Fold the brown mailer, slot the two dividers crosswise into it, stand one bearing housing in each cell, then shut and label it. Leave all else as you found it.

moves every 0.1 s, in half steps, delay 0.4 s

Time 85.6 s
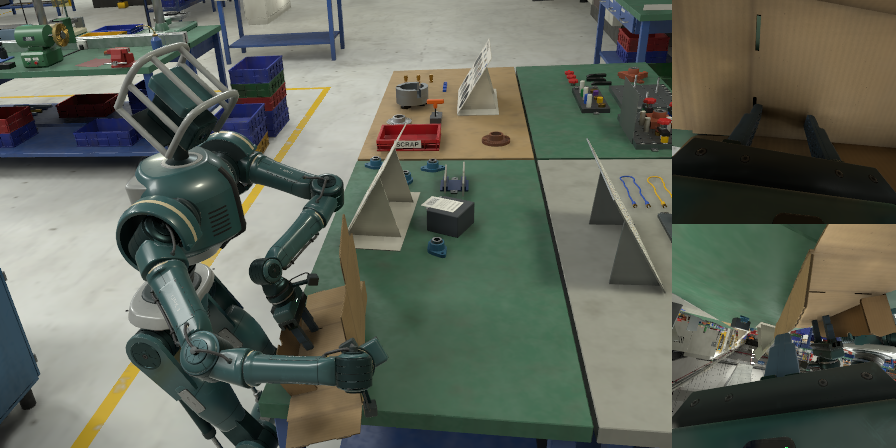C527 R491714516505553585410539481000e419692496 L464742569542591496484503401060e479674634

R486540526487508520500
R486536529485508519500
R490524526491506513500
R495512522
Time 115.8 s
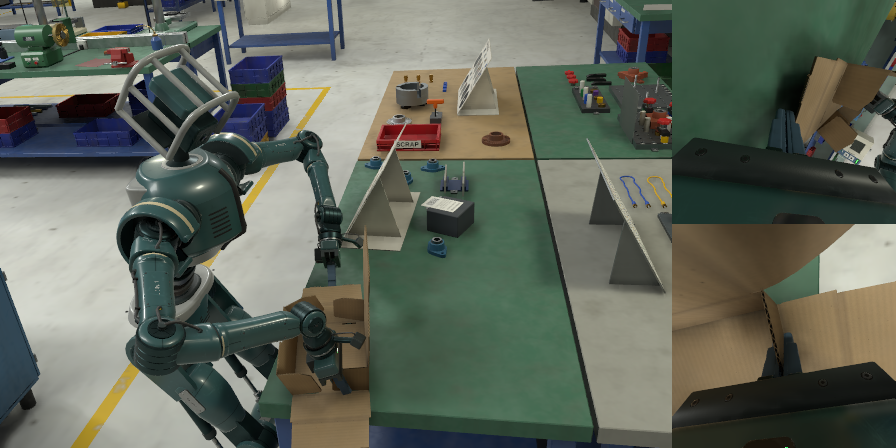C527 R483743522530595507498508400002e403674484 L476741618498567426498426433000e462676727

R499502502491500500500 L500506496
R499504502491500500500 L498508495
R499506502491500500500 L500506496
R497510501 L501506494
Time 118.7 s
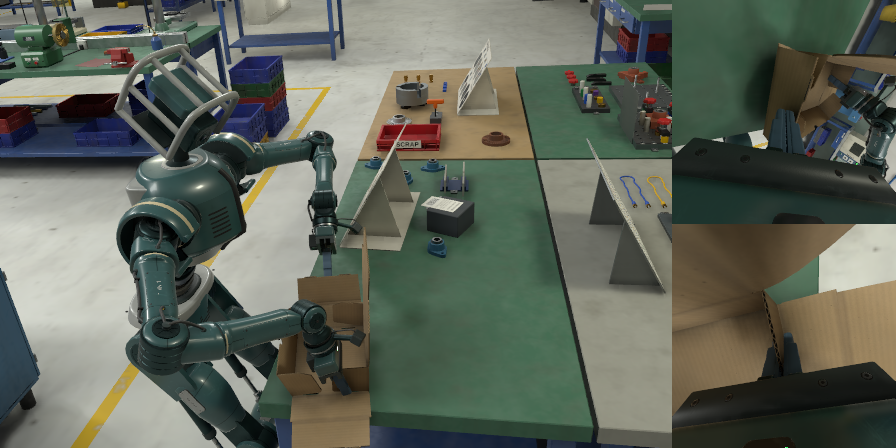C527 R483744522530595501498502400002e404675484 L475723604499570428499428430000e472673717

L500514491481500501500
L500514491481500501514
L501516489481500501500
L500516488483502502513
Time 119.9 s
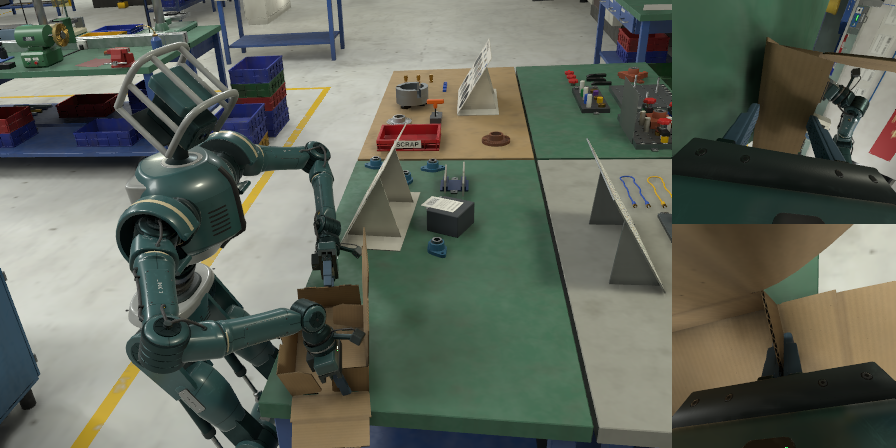C527 R483744522530595499498500400002e405674484 L475730598498539408499408461068e467683719

R498512499502500501500 L501500498498500499508
R498510499504500500500 L499500497497500501514
R498508499506502501500 L500500496497500501500
R498506499506502501500 L503498495496500500500
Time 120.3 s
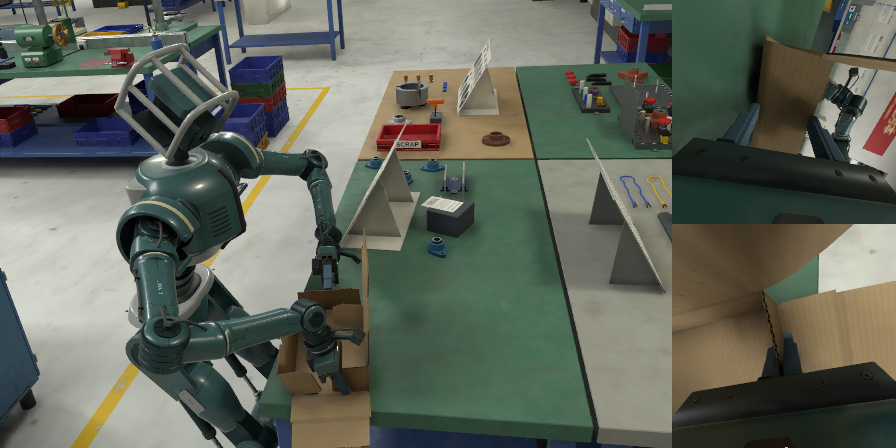C527 R483744522530595499498500400002e405675484 L475732597498536407499407464068e465688719

L501500494494500499500
L500504491493500501496
L501504487495500502500
L501504487497500501500e491520491
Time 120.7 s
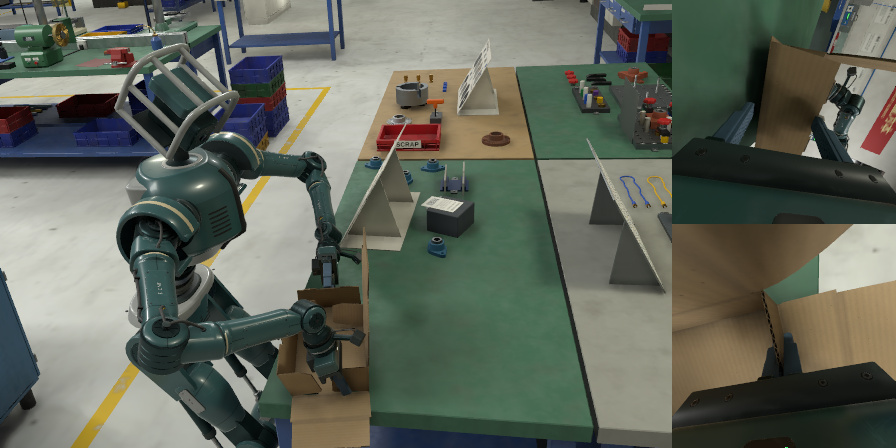C527 R483744522530595501498502400002e404675484 L475732597498534406500406466082e464690719

L500502491498500499500e494512494
R497506501503500499500 Le498504499
hold
hold
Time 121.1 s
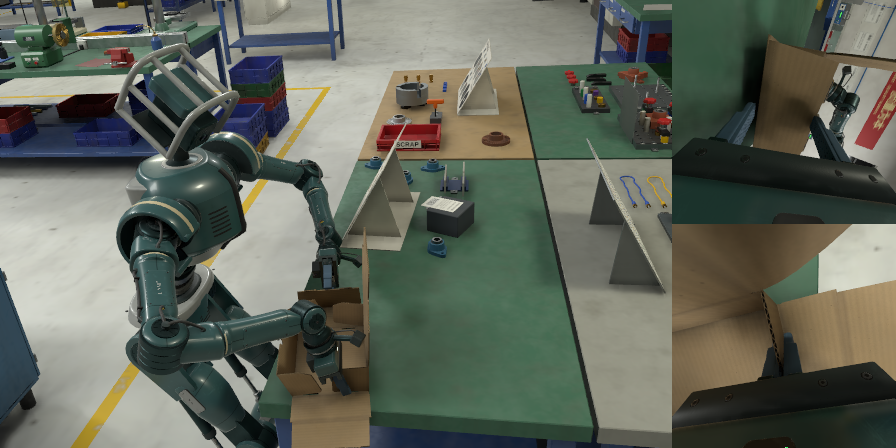C527 R483744522530595502498502400002e404674484 L475732595498529404500404471078e460697718

L502496496502500501492
L500494491503500499500e517486494
R497508501 L501494487505500498500e532472488
R497510501500500500500 L499496486509500500492e546454482
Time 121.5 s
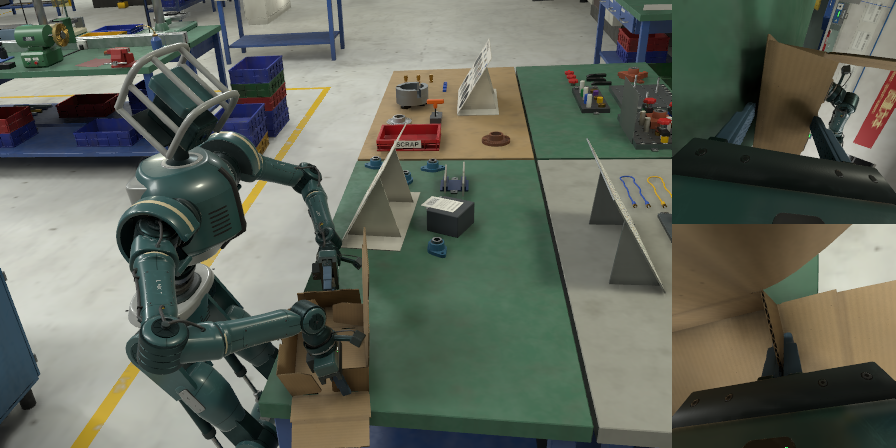C527 R483744522530595502498503400002e404674484 L475732594498528404499404472078e459699718

L496494482509502500500e565428469
R497512501497500501500 L497494485509502500500e573400458
R499514502496502500500 L500494491512500500500e571382446
R499514502493502501500 L501492494516500500500e564374430
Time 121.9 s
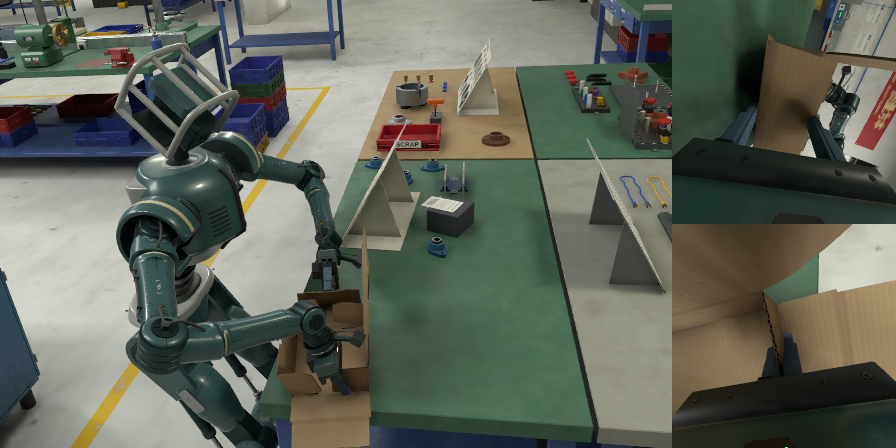C527 R483744522530595502498503400002e404674484 L475731592498530405499405470070e463695716

R497516501491500500500 L504494493521500500500
L505496496514500499503
L505496496505500498500
L504498497501500498494
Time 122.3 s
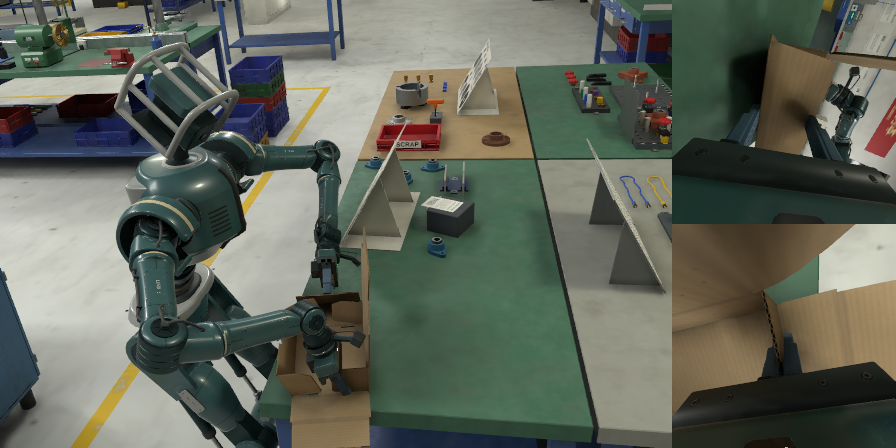C527 R483744522530595503498504400002e404674484 L474730591498538407499407462063e477675708

hold
hold
hold
hold
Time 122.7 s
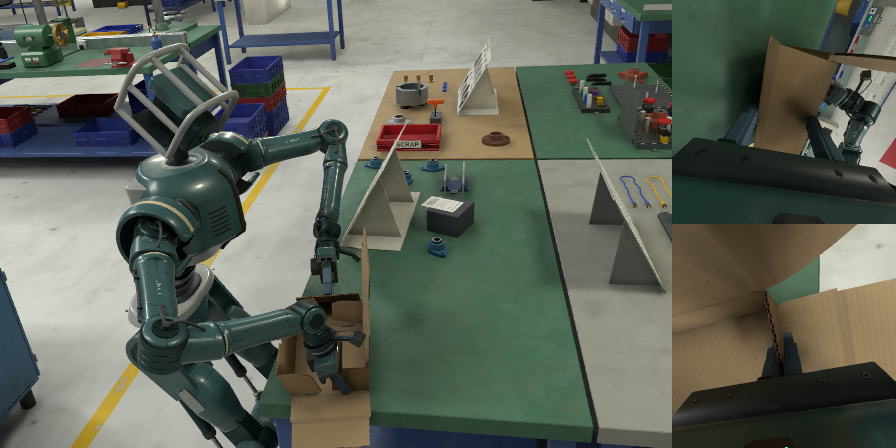C527 R483744523530595502497503400002e404674484 L475730590498547412500412453067e484659698

R498510499492498502500
R498502499492498507500
R498500499492498507500 L500498496504500500500
R499500497494498506500 L497500494509500500500
L495498488512502500500
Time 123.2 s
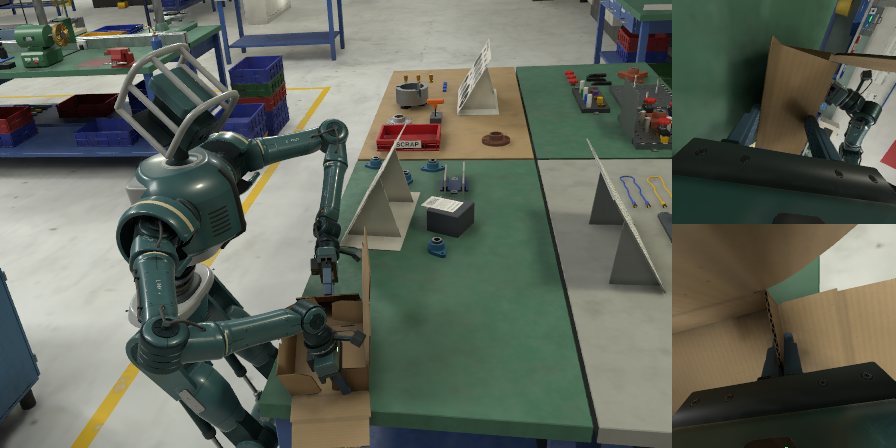C527 R483744523529596503497504400003e404674484 L475730590498547412499412453062e484659698

R501502498 L500496488514500499500
L504496493512500500500
hold
hold
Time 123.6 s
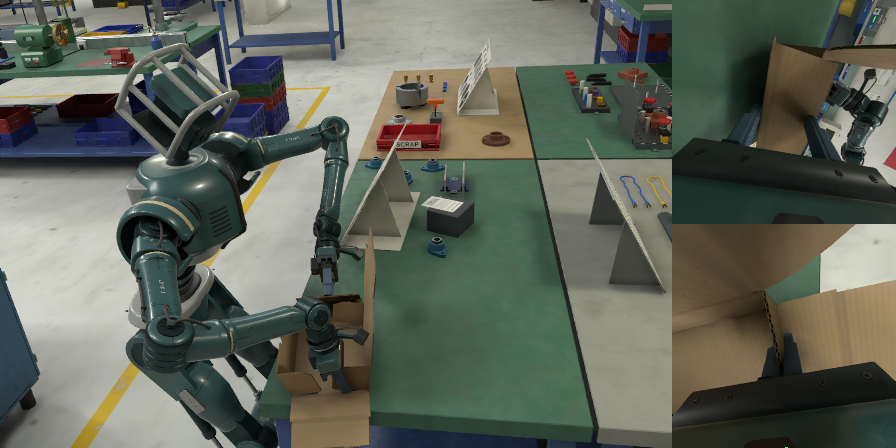C527 R483743523525597501498501400002e406674485 L475730589498550413499413450061e485655694

hold
L498500492507500499500
R500504500498500499500 L499498486514500499496
R500506500499500497500 L501500482521500500500
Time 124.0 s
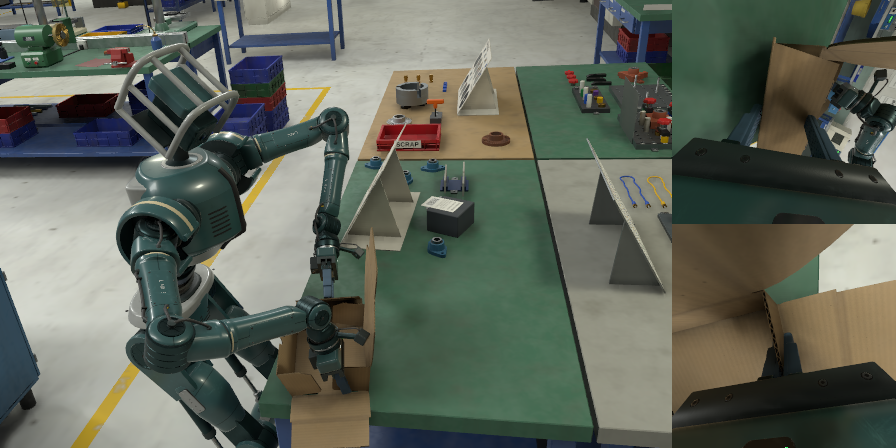C527 R483743523525597500498501400002e407674485 L475729588498556417499417444061e486646687

R500506500500498496500 L502504483523500499500
R497508501500498496500 L503504486522500498500
R497508501500500496500 L502504488519500499500
R497510501 L501504489519500499500
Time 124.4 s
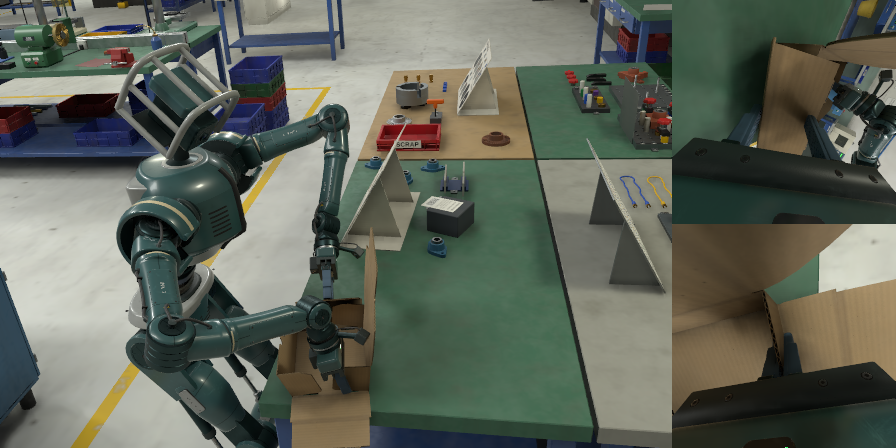C527 R483743523525597499497500400002e407674485 L475729586498560420499420440060e486641681

R497510501500500500500 L503502490518500501500
L503504495512500500500
L504504497504500500500
L503504499
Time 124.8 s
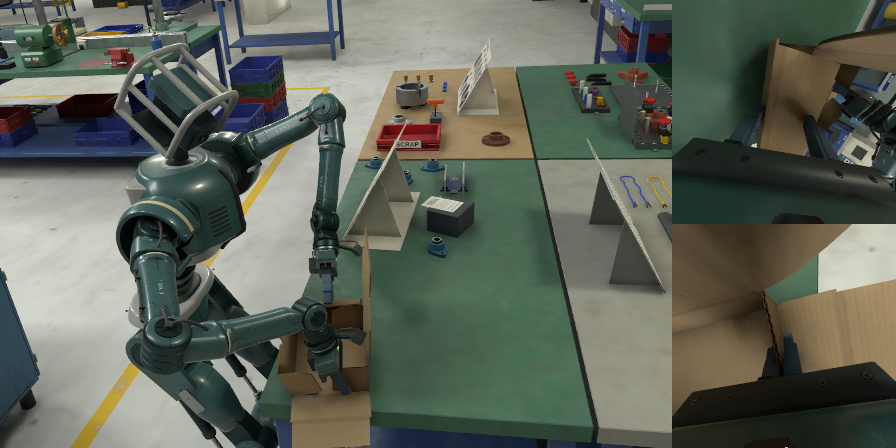C527 R483744522530596499498500400002e405675484 L475729583498572431498431428058e482629666

hold
hold
L501504498507498499500
L498502495514498499500
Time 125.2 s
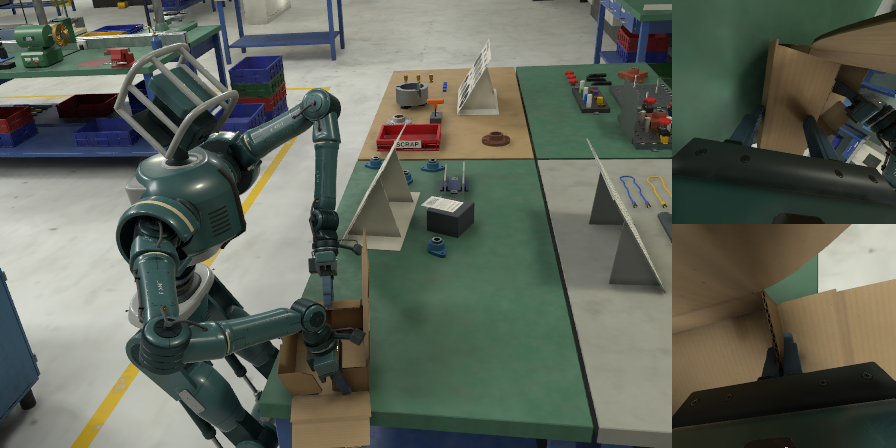C527 R483744522530595499497500400002e405675484 L475728582498577437498437423058e479624659

L499502490516500500500
L500502488518500501500
L501502487521500500500
L500500484521500500500
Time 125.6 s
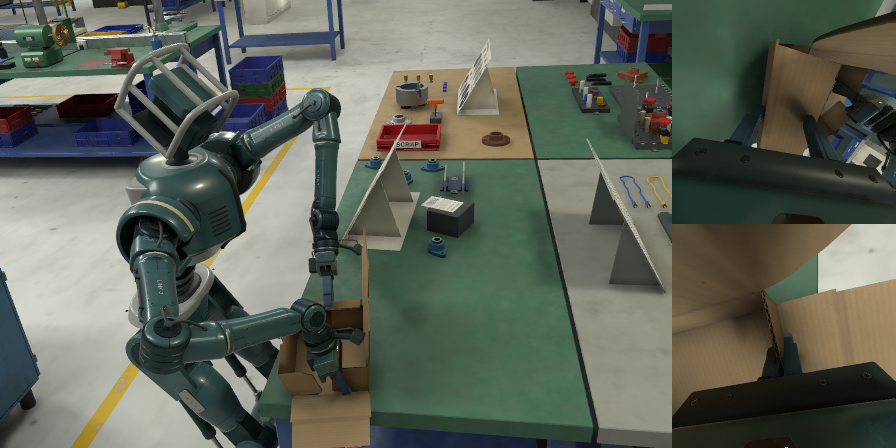C527 R483744522530595499497500400002e405675484 L475728582499578438498438422058e478623658

L500500484518502501500
L500498484516502500500
L500498484514500499500
L501498482514500499500
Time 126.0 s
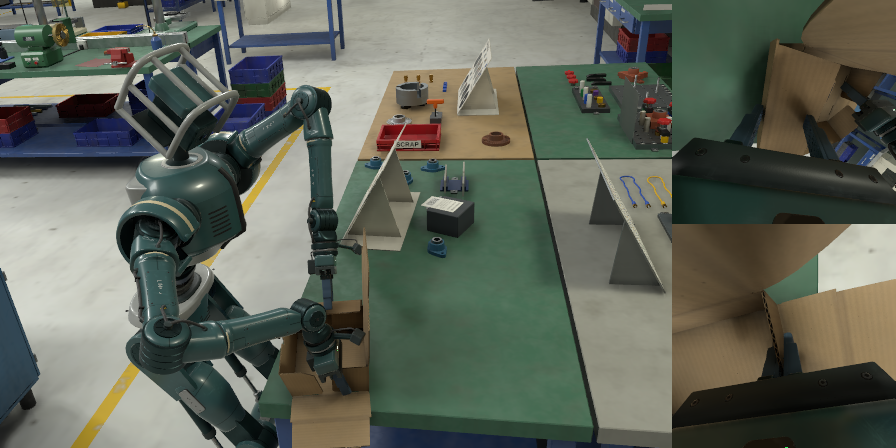C527 R483744522530595499497500400002e405675484 L475728580499586449499449414057e472617648

L502500483512500500500
L501502485509500500500
hold
L502500496501500498500
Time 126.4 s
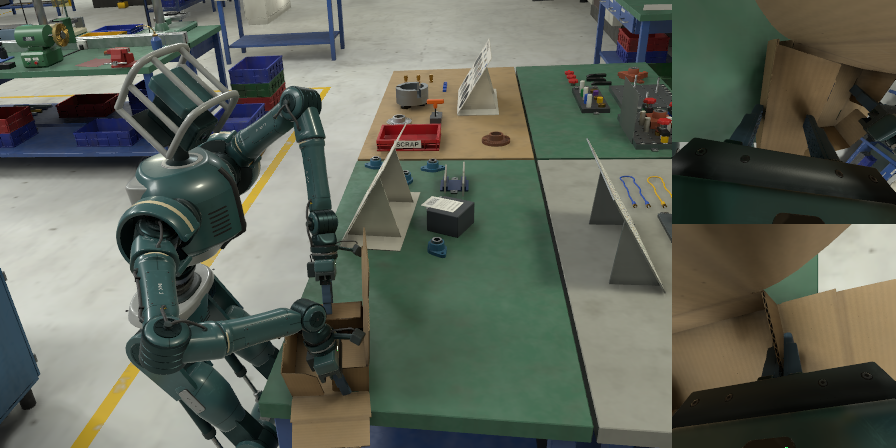C527 R483744522530595499497500400002e405675484 L475728577499592461498461408058e467615639

hold
hold
L501506498502500501500
L501512498503500499500
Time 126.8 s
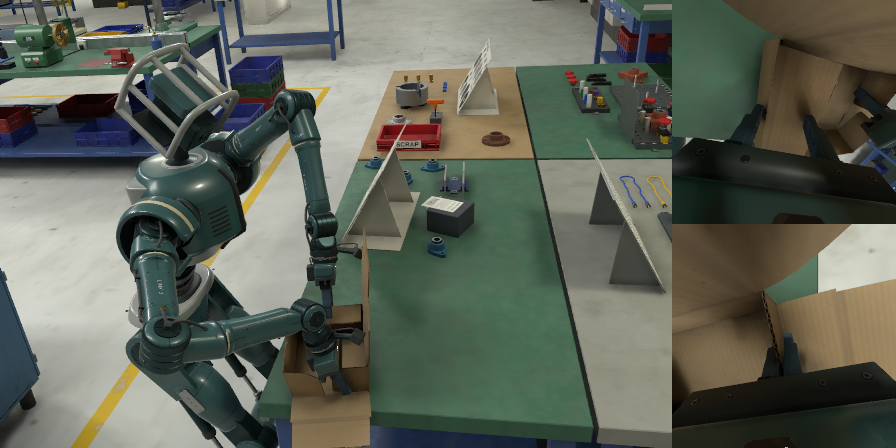C527 R483744522530595499497500400002e405675484 L475728574499595468498468405057e464615634

L501516498504500500500
L500520500504500500500
hold
hold
